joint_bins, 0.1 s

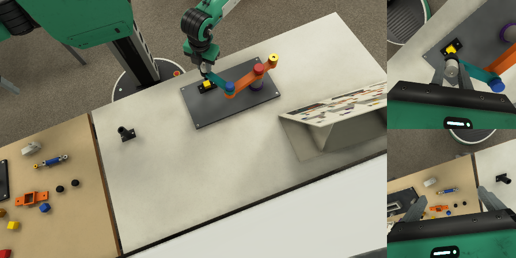R joints 113 64 -79 125 118 -109 67, 399 -291 320, 0 0 -100, 0 100 0, 110. L joints 102 81 -95 134 96 -94 12, 394 360 154, 0 0 -100, 65 76 0, 27. Torso joints 560. Camera 899 310 891, -36 -5 -93, 23 96 -14

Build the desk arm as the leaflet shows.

128 128 128 128 128 128 128 255 128 128 128 128 128 128 128 1 128
